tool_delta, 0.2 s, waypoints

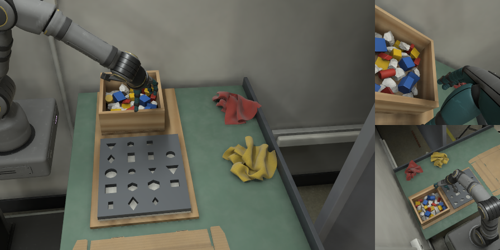R -100 729 909, 0 100 0, 44 0 90, 81, tips 13 -10 103, 18 89 104, 3 90 105. Base. Camera 897, 3 67 74, 100 -5 0

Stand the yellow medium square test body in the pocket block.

R534559496500500487500t500500500i500500500 B500500500
